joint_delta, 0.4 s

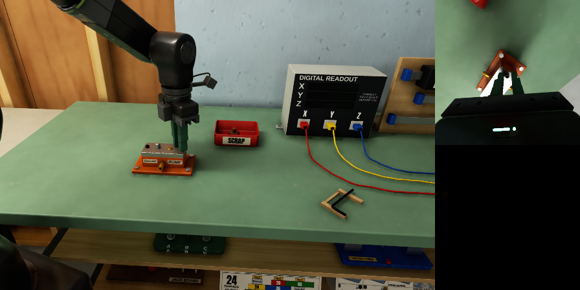R joints 12 30 95 -1 55 22, 480 -155 67, 0 -1 -100, -55 -84 1, 17. Torso joints 439. Camera -69 -455 415, 82 30 -49, 35 -94 2

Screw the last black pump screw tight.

R501499500505496036500
